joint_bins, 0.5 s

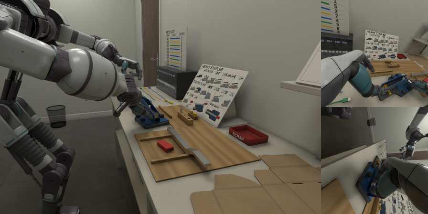R joints 94 75 -99 117 127 -21 -126, 603 -233 61, 67 27 -69, -36 93 1, 2, tips 22 43 153, 25 74 155, 9 56 78. L joints 92 69 -90 142 22 -47 121, 545 83 191, 11 -69 -71, -99 -16 0, 34, tips 21 -20 153, 21 -95 154, 9 -55 93. Torso joints 468. Camera 534 -1143 385, 14 95 -30, 99 -14 0

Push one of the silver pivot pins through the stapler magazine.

128 126 129 126 128 128 129 1 128 128 128 128 128 128 128 128 128 128 128 128 128 128 128 128 74 128 128 128 128 128 128 128 128 128 128
